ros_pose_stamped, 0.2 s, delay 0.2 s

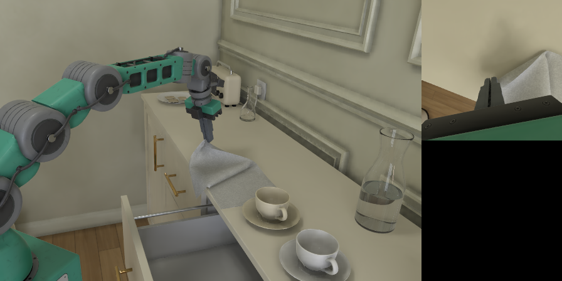R 769 -131 937, 28 -6 -96, -21 -98 0, 2. Camera -287 -602 1418, 84 37 -39, 42 -91 4
pose: {position: {x: 0.7687, y: -0.1310, z: 0.9369}, orientation: {x: 0.984, y: -0.106, z: 0.145, w: 0.017}}
gripper: {position: 0.0018}

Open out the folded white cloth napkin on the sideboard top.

pose: {position: {x: 0.8372, y: -0.1256, z: 0.9138}, orientation: {x: 0.943, y: -0.157, z: 0.290, w: 0.046}}
gripper: {position: 0.0052}
